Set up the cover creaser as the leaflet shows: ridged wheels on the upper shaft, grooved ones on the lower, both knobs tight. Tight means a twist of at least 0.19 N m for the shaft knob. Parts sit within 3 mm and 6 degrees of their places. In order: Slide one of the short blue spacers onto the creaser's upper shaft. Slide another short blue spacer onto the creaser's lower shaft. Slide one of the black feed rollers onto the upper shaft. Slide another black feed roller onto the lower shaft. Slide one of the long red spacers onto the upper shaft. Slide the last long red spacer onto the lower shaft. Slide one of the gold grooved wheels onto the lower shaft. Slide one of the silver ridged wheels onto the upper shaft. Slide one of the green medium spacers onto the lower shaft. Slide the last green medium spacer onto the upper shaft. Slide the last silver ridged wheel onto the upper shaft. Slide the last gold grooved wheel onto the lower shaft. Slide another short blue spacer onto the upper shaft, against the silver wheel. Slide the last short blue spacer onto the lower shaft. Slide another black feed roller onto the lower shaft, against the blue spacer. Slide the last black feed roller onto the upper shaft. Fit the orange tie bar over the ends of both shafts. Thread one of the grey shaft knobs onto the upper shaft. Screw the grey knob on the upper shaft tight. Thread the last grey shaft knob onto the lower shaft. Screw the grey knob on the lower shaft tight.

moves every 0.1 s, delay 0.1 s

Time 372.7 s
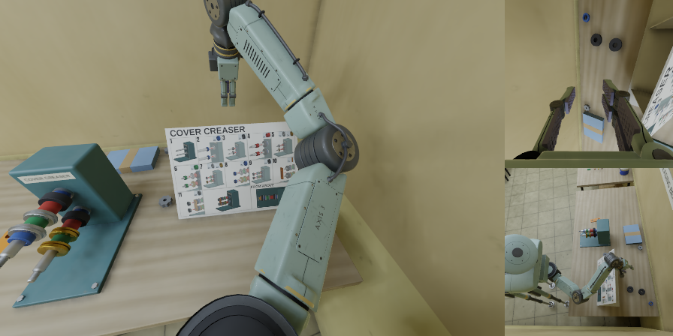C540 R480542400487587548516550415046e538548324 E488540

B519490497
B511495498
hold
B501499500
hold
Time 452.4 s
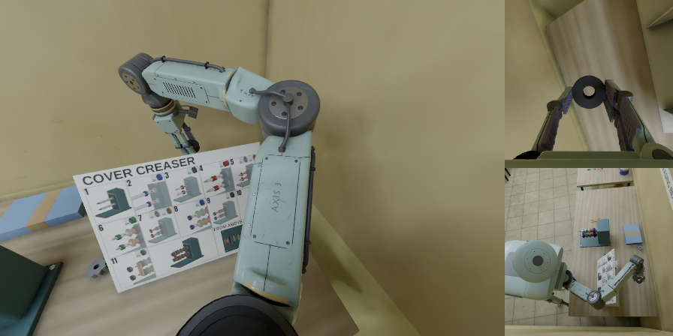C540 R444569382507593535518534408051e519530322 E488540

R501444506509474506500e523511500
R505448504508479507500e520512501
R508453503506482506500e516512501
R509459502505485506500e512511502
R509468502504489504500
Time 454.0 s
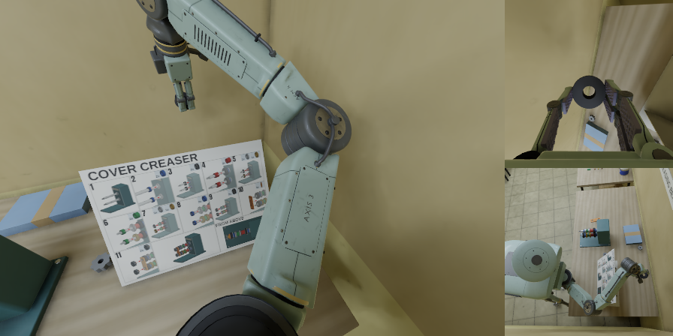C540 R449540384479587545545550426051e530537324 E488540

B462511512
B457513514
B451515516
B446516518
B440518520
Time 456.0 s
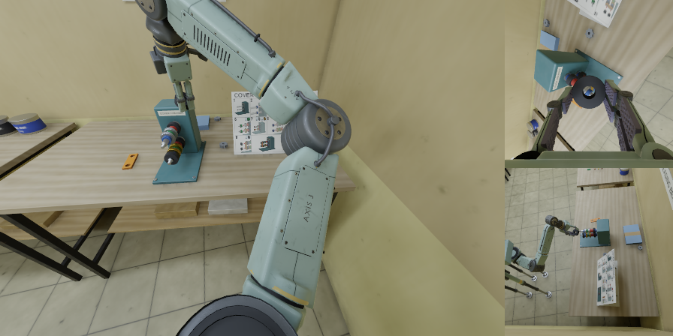C540 R449539384479586546545550426051e530537325 E488540

B468510511
B476508508
B483506506
B491503503
hold
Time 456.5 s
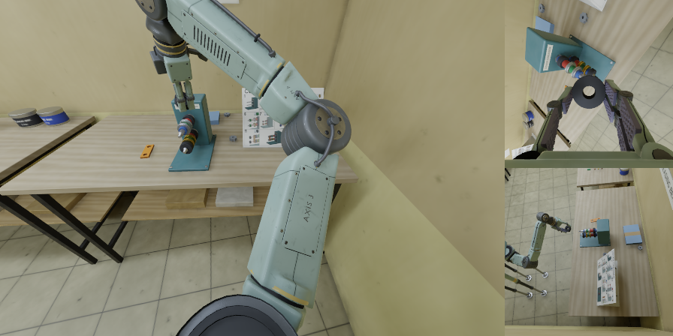C540 R449539384479586546545550426051e529537323 E488540

hold
hold
hold
hold
hold
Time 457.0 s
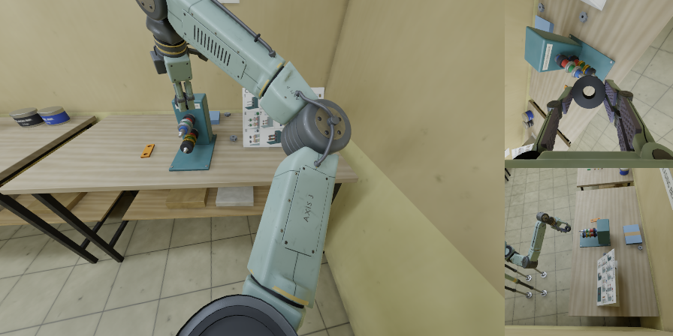C540 R449539384479586546545550426051e529537322 E488540

hold
R500503500502499498500
R499506500505499495500
R499510500509498493500
R499512500511497491500
R500514500512497490500e506505500
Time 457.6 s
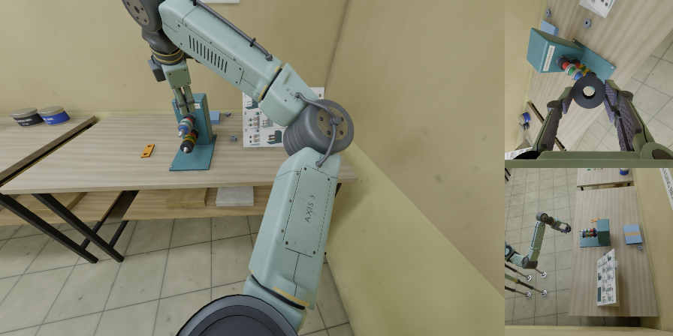C540 R448544384486582556553554435051e531537322 E488540

R499515501512497489500e503510504
R498514501513497489500
R497513500513497489500
R498513499512497490500
R498514499512497490500e502507503
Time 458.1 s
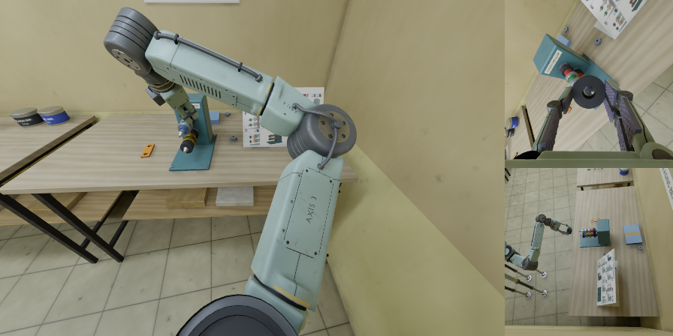C540 R447550384496570571566555449051e533539322 E488540

R499515500512497490500e500513507
R498515501512497489500
R498515501512497489500
R497514500512497489500
R498514500513497490500
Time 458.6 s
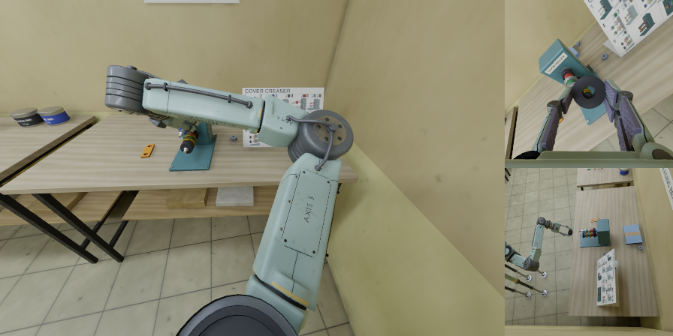C540 R447558385504553585579551465051e533542324 E488540

R498514500512497490500e499507503
R499514500512497490500e499514507
R498514500512497490500
R498514500513497489500
R497514499513497489500
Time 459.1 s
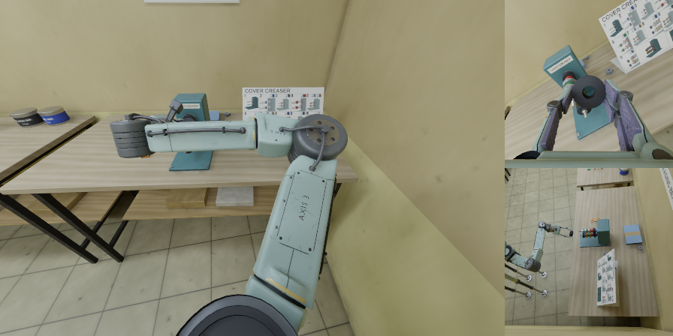C540 R446565385507531595589542480051e532544325 E488540

R498514500512497489500e496507505
R498513500512497490500e497515507
R498514500512497490500
R498513500513497489500
R495513500513497489500
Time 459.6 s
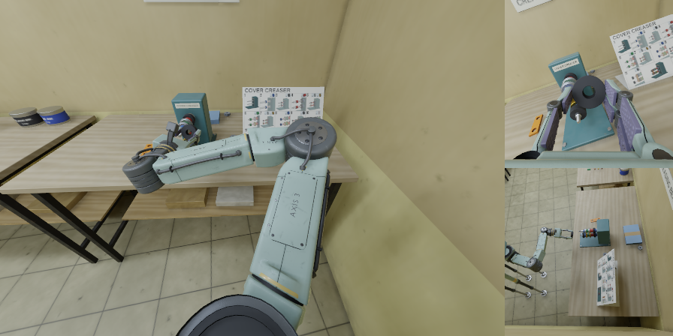C540 R445572385505508600596527493051e529547327 E488540

R492514500512497490500e489509509
R486515502512497490500e485518513
R481516503512497489500
R475517503513497489500
R472515503512497490500
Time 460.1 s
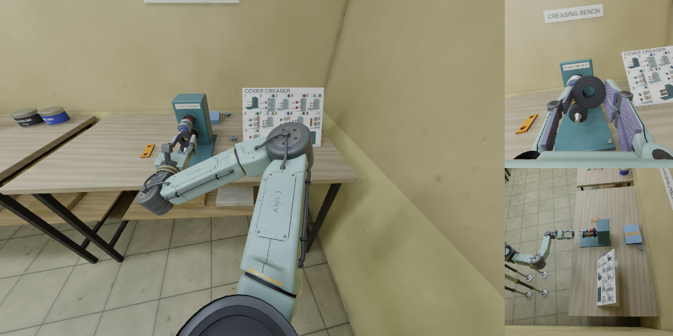C540 R436580386499485599600509502051e519552333 E488540

R477512503509498492500
R485508502505498495500
R493503501502499498500
hold
R500500500
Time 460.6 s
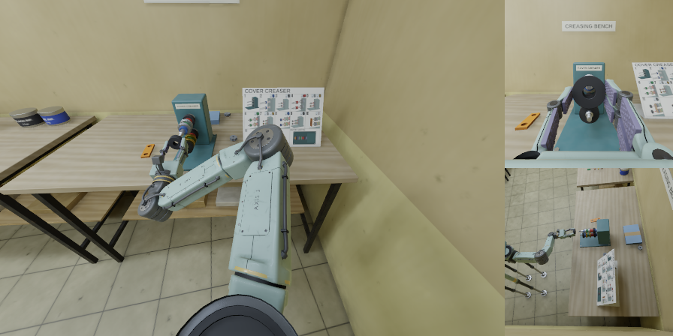C540 R429584386495476597600501505051e511555335 E488540

hold
hold
hold
hold
R501500501
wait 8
R500500501
R500499503
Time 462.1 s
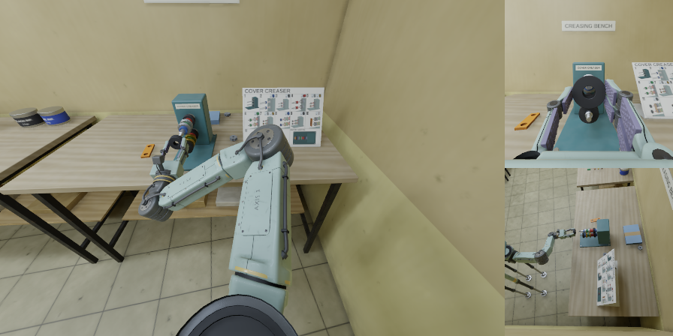C540 R430584387495476597600501505051e511555335 E488540

R500499505
R500499506
R500499506
R500499506
R500499506
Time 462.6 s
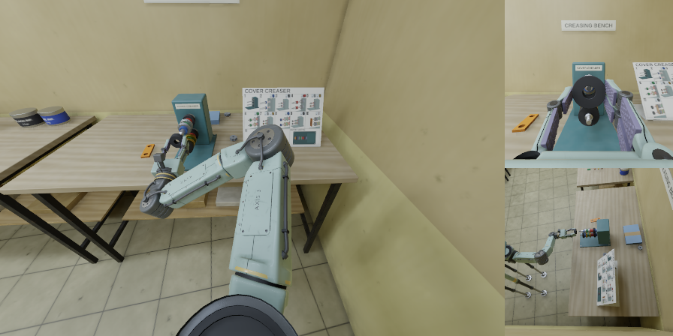C540 R430583390496476597600501505051e512555335 E488540

R500499506
R500499506
R500499506
R500499506
R500500506
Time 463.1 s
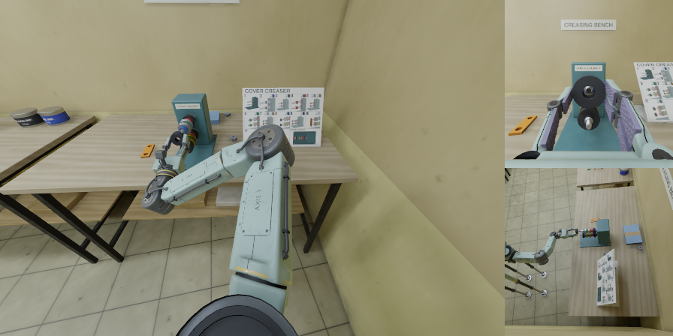C540 R430583393496476597600501505051e512555335 E488540

R500500507
R500500507
R500499506
R500499506
R499500506
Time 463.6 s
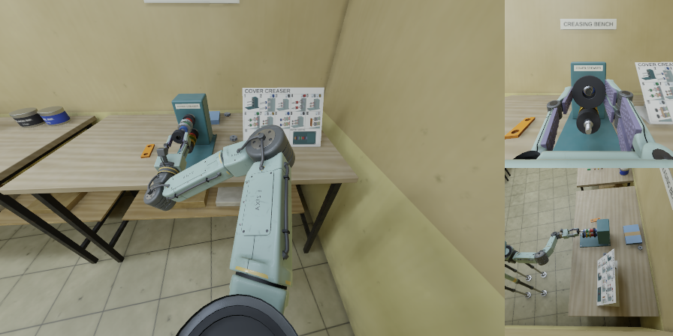C540 R430583396496476597600501505051e512555335 E488540

R499500506
R500500505
R500500506
R500500506
R499500506
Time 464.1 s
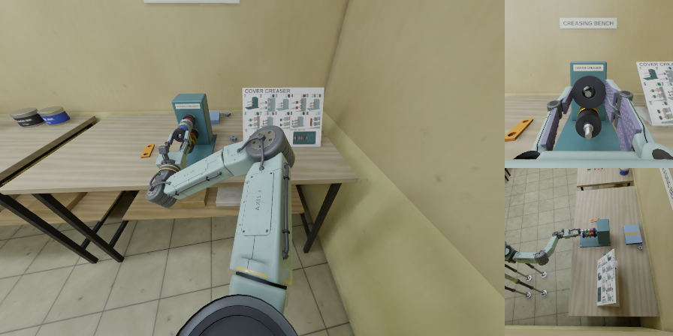C540 R429583399495476597600501505051e512556335 E488540

R500499506
R500499507
R500499510501500500500
R501499500
hold
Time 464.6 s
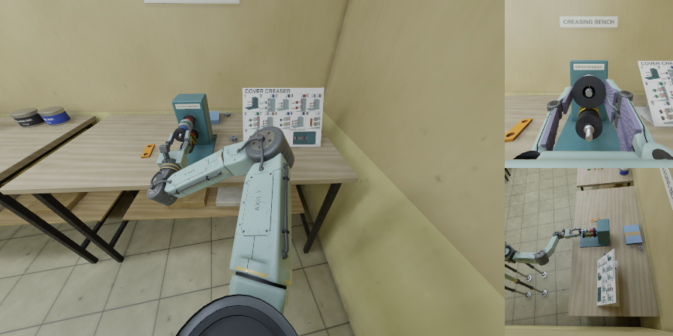C540 R429583401495476597600500505051e512556335 E488540

R500498495500500500500
hold
hold
hold
R501499501501500500500
R500500502
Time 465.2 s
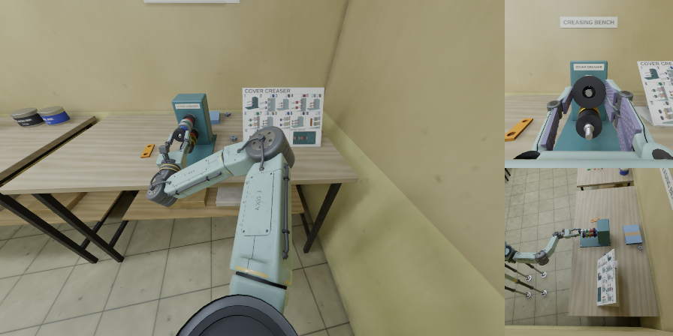C540 R429583400495476597600500505051e512556335 E488540

R500500503501500500500
R500500506
R500500508
R500500510
R499500508
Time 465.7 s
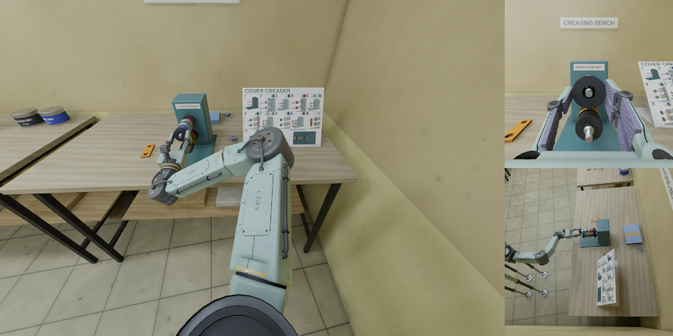C540 R429584402495476597600500505051e512556335 E488540

R499500506
R500500506
R500500506
R500500506
R500500506
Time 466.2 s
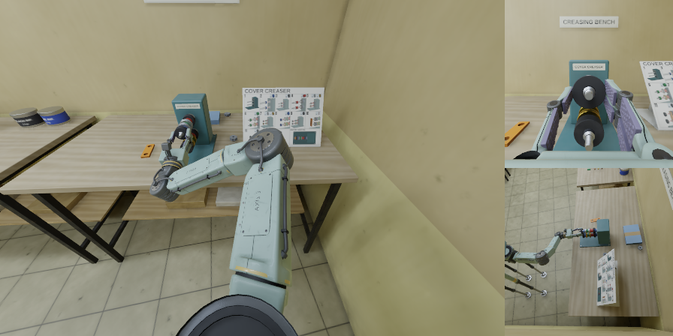C540 R429584405495475597600500505051e511557336 E488540

R500500506
R500500506
R500500506
R500500507
R500501501
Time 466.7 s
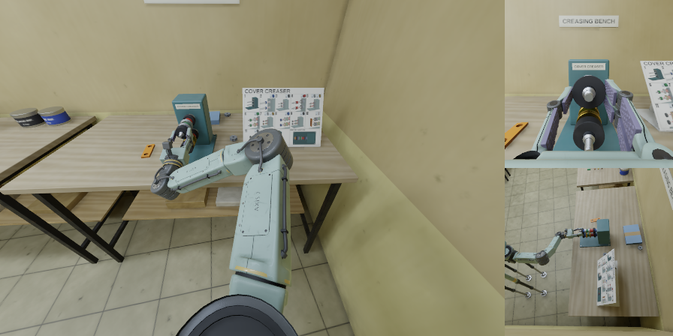C540 R429584407495476597600500505051e511558336 E488540

R500500501
R500500501
hold
hold
hold
R500500500
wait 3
R500500500500500500522
hold
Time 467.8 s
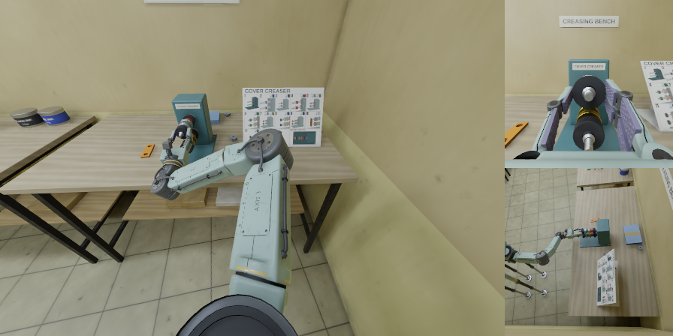C540 R429584406495475597600500505052e511558336 E488540

hold
hold
hold
hold
hold
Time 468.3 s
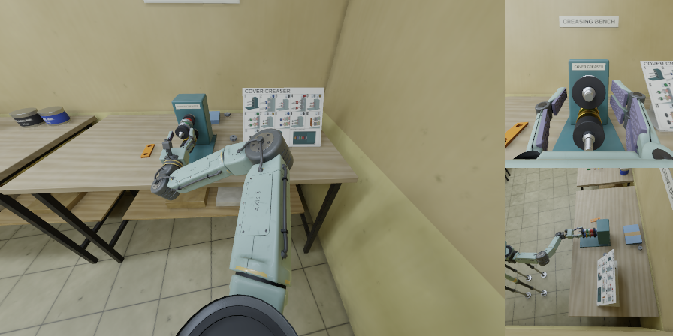C540 R429584406495475597600500505074e511558336 E488540

hold
R501500491
R501500479
R502499465
R502498459
R502499466
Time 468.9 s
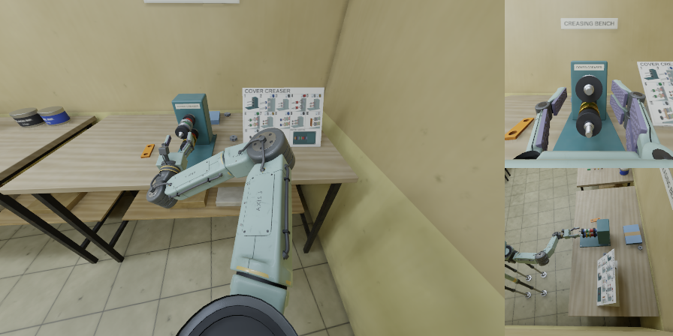C540 R429583394495476597600500505074e513557335 E488540

R501500476
R500500489
hold
hold
hold
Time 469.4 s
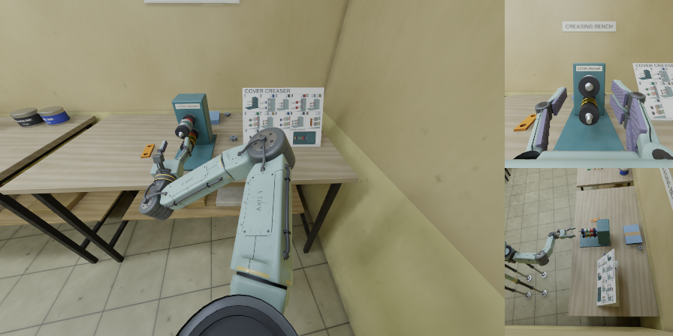C540 R430583388495476597600500505074e513557335 E488540

R500500496497500500500e501495498
R500501492493499500500
R501500487488499500500
R503501485485499500503
R506502486483499499500
R509502490482500499496
